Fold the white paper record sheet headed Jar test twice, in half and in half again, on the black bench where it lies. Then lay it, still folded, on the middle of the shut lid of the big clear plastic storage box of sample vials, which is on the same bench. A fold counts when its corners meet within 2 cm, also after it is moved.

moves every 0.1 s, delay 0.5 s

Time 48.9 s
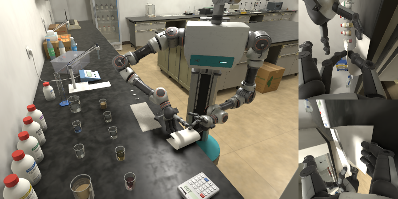C531 R536667436541559430470581550119t500404632i523541647m500541646r477540647e453606530 L552669443414500449506599491000t500507646i523409638m500491648r477410638e666663528

hold
L500501499
hold
hold
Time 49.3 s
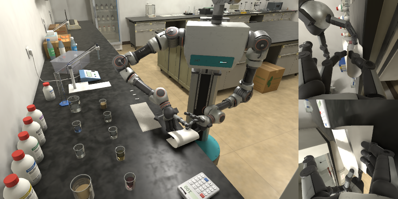C531 R536667436541559430470581550119t500404632i523541647m500541646r477540647e453606530 L551671446414500449509598485000t500507646i523409638m500491648r477410638e663663532

hold
Rt500521511
Rt500527514
Rt500534516
Rt500531510
Rt500526506
Rt500519502
Rt500516499
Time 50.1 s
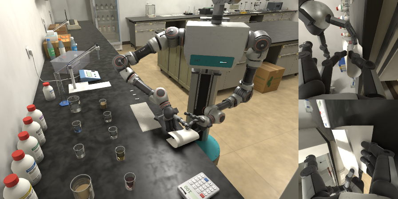C531 R536667436541558430470581550112t500411637i523541647m500541646r477540647e453606530 L551671446414500449509598485000t500507646i523409638m500491648r477410638e663663531

Rt500515498
Rt500515497
Rt500513496
hold
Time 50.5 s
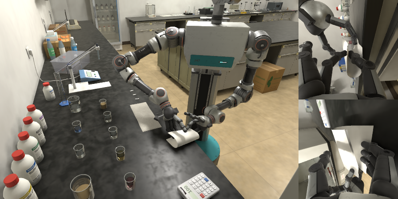C531 R536667436541558430470581550079t500445650i523541647m500541646r477540647e453606530 L551671446414500449509598485000t500507646i523409638m500491648r477410638e663663531

hold
R503503495506500503500
R505504492513500507500t500501499
R505505491515500509500 L500501498
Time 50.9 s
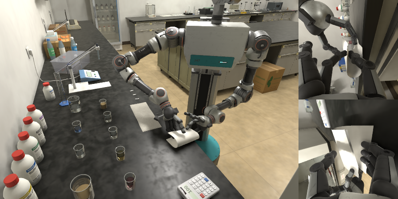C531 R536667436541558430470581550062t500461648i523541647m500541646r477540647e453606530 L551671446414500449509598485000t500507646i523409638m500491648r477410638e663663531

R504506493516500510500 L500501499501500501500
R504506494516500510500 L500500500505500503500
R504507494516500510500 L500500500508500505500
R503508494516500510500 L500501500510500506500
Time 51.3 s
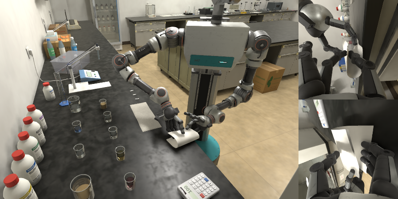C531 R536667435539564434467577555055t500468645i523541647m500542646r477541647e453604527 L551671446414500449509598485000t500507646i523409638m500491648r477410638e663663531

R503509494516500510500 L499501500511500506500
R503510494516500510500 L499501500511501506500
R502511495516500510500 L499501499510501506500
R502511495516500510500 L500501499510500506500
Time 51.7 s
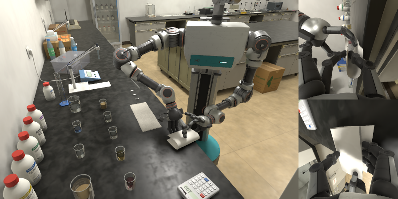C531 R538669432529582451458557571055t500469645i523541647m500542646r477541647e457590509 L551671446414500449506599490000t500507646i523409638m500491648r477410638e663663532

R502512496515500510500 L500501500510500506500
R501512496515500509500 L499501500511500506500
R501512497514501509500 L499501500510500506500
R500510499509501506500 L499501500506500504500
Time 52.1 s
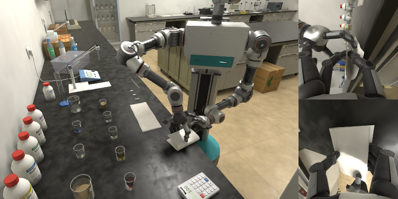C531 R539671430516595472451532581055t500469645i523541646m500542646r477541646e467577492 L550671446414500449496600506000t500507646i523409638m500491648r477410638e663663531

hold
R498506501500500500500
hold
Rt500488501i500495500m500493500r500495500
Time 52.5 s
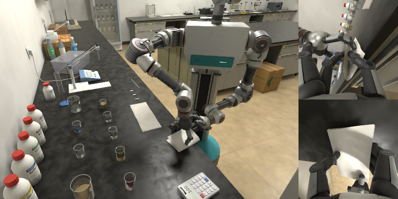C531 R540674429503600496449505586054t500471644i523541646m500542646r477542646e481570480 L550671446414500449487597522000t500507646i523409638m500491648r477410638e664663531

R496501505t500480501i500500501m500499500r500500501
R493495510t500474500i500502500m500501500r500502500
R490488515t500476500i500504500r500505500e485486510
R488482519t500480499r500503500e482481513
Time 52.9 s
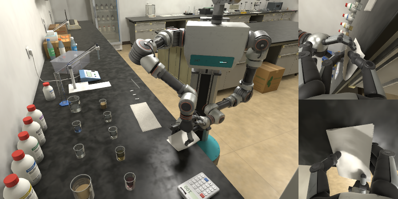C531 R540674429499600501449499586054t500472644i523542646m500544646r477542646e486570476 L550671446414500449485596525000t500507646i523409638m500491648r477410638e663663532

R489478519t500497500
R491478514t500505501i500501500
R495477508t500508501
R499477503t500507501
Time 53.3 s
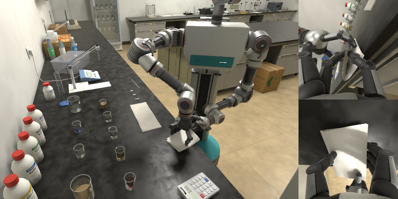C531 R538672433499600501449499586073t500452645i523543647m500543646r477543647e482567479 L550671446414500449485596525000t500507646i523409638m500491648r477410638e663663532

R500484500t500504500
hold
hold
R500501500
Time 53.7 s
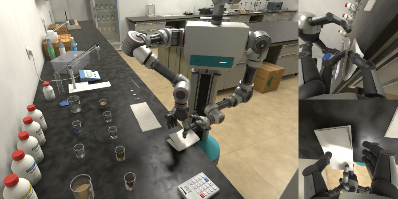C531 R534663439499600500449499586078t500448645i523544647m500544646r477545647e477562483 L550671446414500449485596525000t500507646i523409638m500491648r477410638e664664532

hold
R502501496500510500500
R504501490500524500500e507501494
R505502487500531500500e510501492
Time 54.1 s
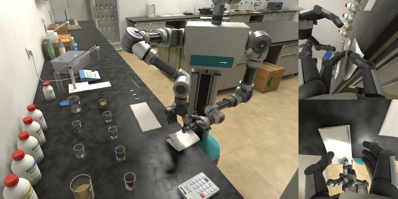C531 R534658439499600501449499586073t500453645i523544647m500544646r477545647e475558485 L550671446414500449485596525000t500507646i523409638m500491648r477410638e664664532

R505502487499532500500
R506502487499532500500
R505502487500533500500
R505502487500533500500e509504493
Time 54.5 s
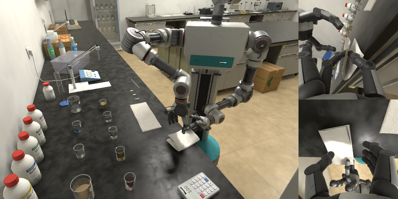C531 R535658437499600501465499594073t500453645i523544647m500544646r477545647e477558484 L550671446414500449485596525000t500507646i523409638m500491648r477410638e663663532

R506503487499532500500e510501493
R506504487499532500500e510503493
R505506487500532500500e510506493
R504515490500525500500e509512493
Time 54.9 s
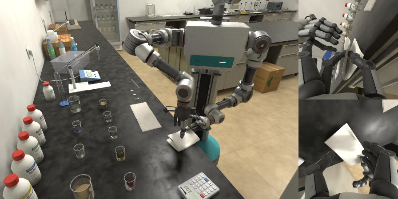C531 R537659431500600501514499599073t500453645i523544647m500544646r477545647e480560481 L550671446414500449485596525000t500507646i523409638m500491648r477410638e663663532

R503527494499515500500e509517493
R501530497499507500500
R500524499
R499514500
